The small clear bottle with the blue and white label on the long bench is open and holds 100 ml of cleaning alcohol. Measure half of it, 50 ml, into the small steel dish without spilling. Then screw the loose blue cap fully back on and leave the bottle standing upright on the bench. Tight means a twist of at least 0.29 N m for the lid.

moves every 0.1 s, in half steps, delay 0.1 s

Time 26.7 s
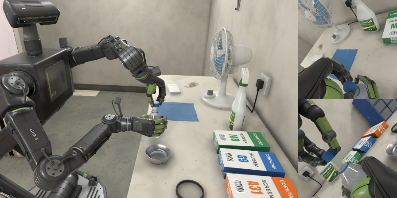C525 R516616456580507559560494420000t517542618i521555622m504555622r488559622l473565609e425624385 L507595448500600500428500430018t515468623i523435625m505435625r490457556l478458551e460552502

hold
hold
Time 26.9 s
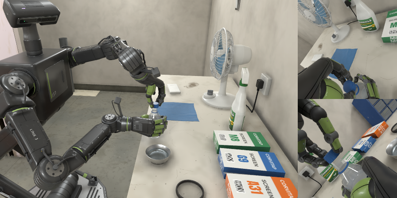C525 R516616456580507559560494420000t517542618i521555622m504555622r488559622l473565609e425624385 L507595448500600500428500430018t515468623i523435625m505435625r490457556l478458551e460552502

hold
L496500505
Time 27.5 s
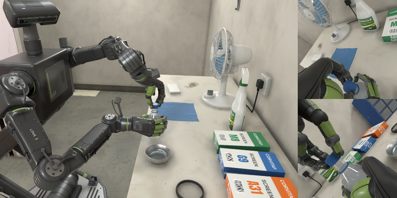C525 R516616456580507559560494420000t517542618i521555622m504555622r488559622l473565609e425624385 L507597449500600500428500430018t515468623i523435625m505435625r490457556l478458551e461552503

L500506503
L500508503
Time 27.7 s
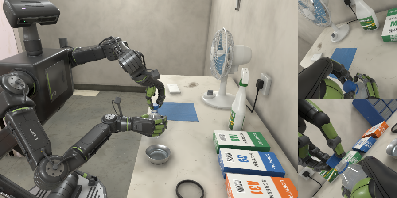C525 R516616456580507559560494420000t517542618i521555622m504555622r488559622l473565609e425624385 L507598449500600500428500430018t515469623i523435625m505435625r490457556l478458551e461553503

L497508502
L497504502
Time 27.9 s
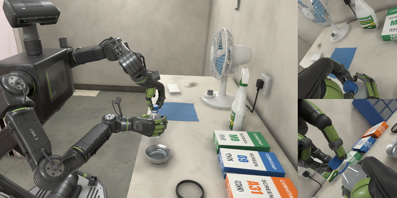C525 R516616456580507559560494420000t517542618i521555622m504555622r488559622l473565609e425624385 L507599449500600500428500430018t514469623i523436625m505435625r490457556l478458551e461554503

hold
hold
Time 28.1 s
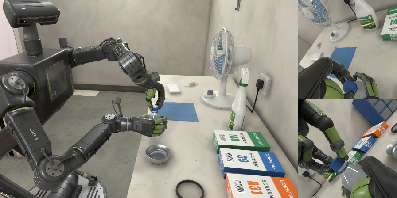C525 R516616456580507559560494420000t517542618i521555622m504555622r488559622l473565609e425624385 L507599449500600500428500430018t514469623i523436625m505435625r490457556l478458551e461554503

L497498502500530500500
L497498502500560500500
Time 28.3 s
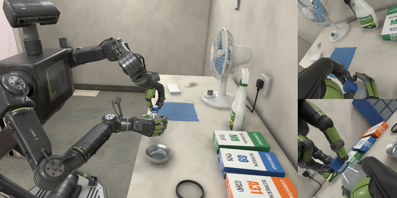C525 R516616456580507559560494420000t517542618i521555622m504555622r488559622l473565609e425624385 L507599449500600501418501442018t514469623i523436625m505435625r490457556l478458551e463553506

L496498505500570500500e521486572
L496498505498570501500
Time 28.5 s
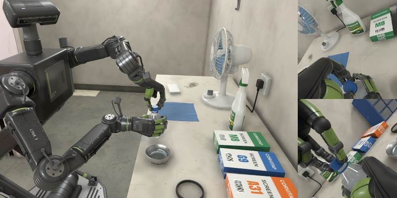C525 R516616456580507559560494420000t517542618i521555622m504555622r488559622l473565609e425624385 L507599449500600501406501466018t514469623i523436625m505435625r490457556l478458551e465552514

L495498504498570501500
L497498502500570500500
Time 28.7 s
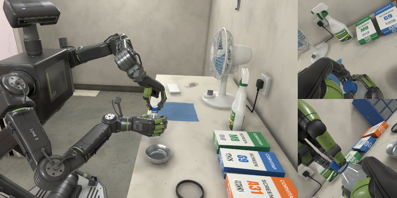C525 R516616456580507559560494420000t517542618i521555622m504555622r488559622l473565609e425624385 L506599449500600500401500485018t514469623i523436625m505435625r490457556l478458551e467552522

L498498504500570500500e511508564
Re504494499 L498498504500570500500
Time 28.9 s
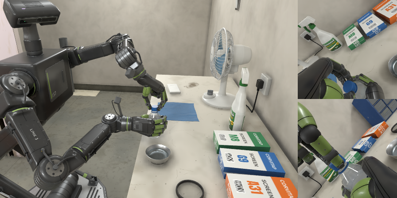C525 R516616456580507559560494420000t517542618i521555622m504555622r488559622l473565609e425624385 L506599449501600501402500518018t514469623i523436625m505435625r490457556l478458551e468552529

L498498504498570501500
L498498504498570501500
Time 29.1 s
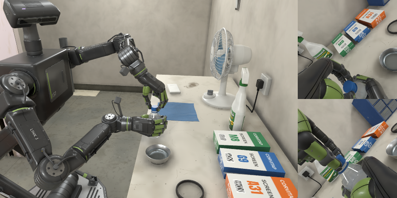C525 R516615456580507559559494420000t517542618i521555622m504555622r488559622l473565609e426624384 L506599449501600500407501537018t514469623i523436625m505435625r490457556l478458551e469554535

L499500506500570500500
L499498506500570500500
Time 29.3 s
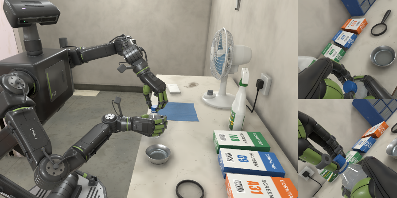C525 R516616456580507559559494420000t517542618i521555622m504555622r488559622l473565609e425624384 L506599450501600500421501561018t514469623i523436625m505435625r490457556l478458551e470558540

L499498506500568503500
L500498503501570502500
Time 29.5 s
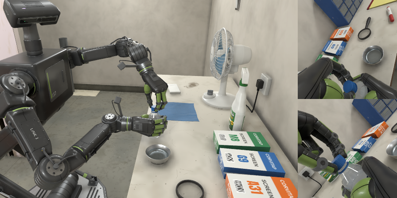C525 R516616456580507559559494420000t517542618i521555622m504555622r488559622l473565609e426624385 L506599450501600500444500583018t514469623i523436625m505435625r490457556l478458551e470561542

L500498503501570502500
L500498503501570502500
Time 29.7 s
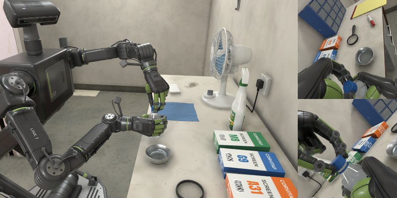C525 R516616456580507559559494420000t517542618i521555622m504555622r488559622l473565609e426624385 L506599450501600500462500592018t514469623i523436625m505435625r490457556l478458551e471565542

R498498501 L501498504500570500500e504522469
L501498504500572500500
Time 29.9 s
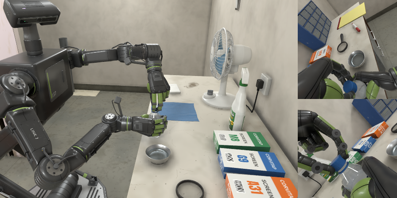C525 R516616456580507559559494420000t517542618i521555622m504555622r488559622l473565609e426624385 L507599450501600500487500599018t514469623i523436625m505435625r490457556l478458551e471568539

L500498503500572500500
L500500503500570500500
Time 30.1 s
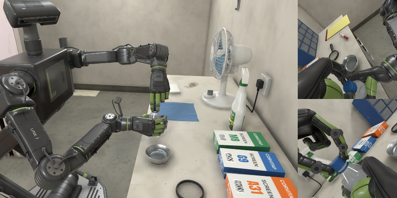C525 R516616456580508559559494420000t517542618i521555622m504555622r488559622l473565609e426624385 L507599451500600500521500598018t514469623i523436625m505435625r490457556l478458551e471569533

L500500503502566499500
L498500501502562499500t501473489i498517494m501515494e483470408
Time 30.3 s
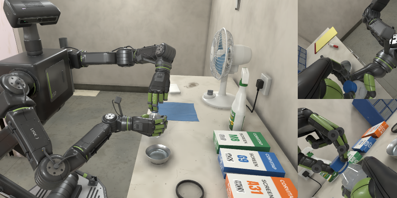C525 R516616456580508559559494420000t517542618i521555622m504555622r488559622l473565609e426624385 L507599451500600499538500592018t514469623i523436625m505435625r490457556l478458551e471569525

L498498501502542499500t500487496i499508498m501507498
Lt500501500i500499500m499500500
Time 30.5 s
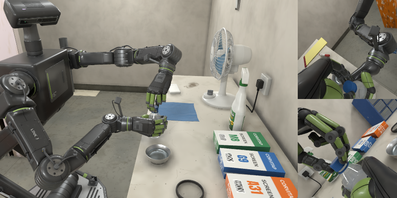C525 R516616456580507559559494420000t517542618i521555622m504555622r488559622l473565609e426624385 L507600450500600500554500584019t514469624i524436625m506435625r490457556l478458551e469566517

L498496504502500499500t500502500i500497500m499498500
L499498506502492499500t500504500i500495500m499496500e502496516
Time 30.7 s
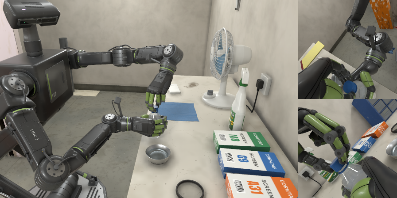C525 R516616456580507559559494420000t517542618i521555622m504555622r488559622l473565609e426624385 L507599450500600500554500584022t514471624i523434625m504434625r490457556l478458551e468565516

L498500504502470499500t500514500i500487500m500487500r500501502l500501501
L497498502500444500500i500488500m501485500r500502506l501502505
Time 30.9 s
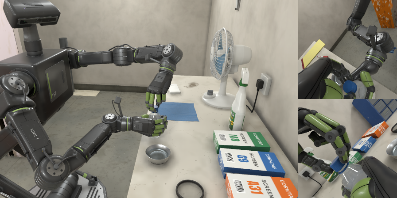C525 R516616456580507559560494420000t517542618i521555622m504555622r488559622l473565609e426623385 L507599450501600501541499591038t514479624i524426625m504426625r490458557l478459552e470565521

L495498504497428500500t501509500i500493500m502492500r500501504l500501503e512500593
L497498502499416498500m502499500r500503504l501501505
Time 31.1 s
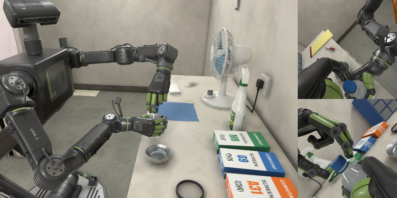C525 R516616456580507559560494420000t517542618i521555622m504555622r488559622l473565609e426624384 L507599451501600501521499598048t514484624i524422625m505420625r490459560l478460555e471565532

L497498500499408498500i500501500r500502504l501501504
L496496498497410500500m500502500e490454547
